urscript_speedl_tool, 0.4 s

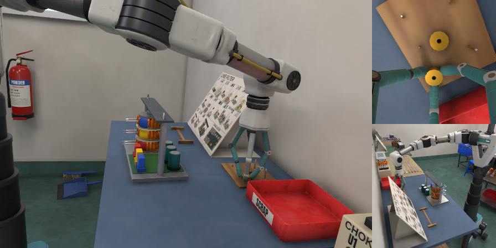R 204 347 742, 0 100 0, 71 0 -71, 22, tips 0 -17 199, 16 9 199, -14 9 199. Base. Camera 373, 2 27 96, 100 -9 0

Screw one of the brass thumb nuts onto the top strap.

speedl(in_tool([-0.075, -0.065, -0.141, 0.00, 0.00, -0.59]), a=5)
rq_move(245)
set_thumb([0.000, 0.000, 0.000])
set_index([0.001, 0.001, 0.002])
set_middle([0.000, -0.001, 0.001])
set_base([0.000, 0.000, 0.000])
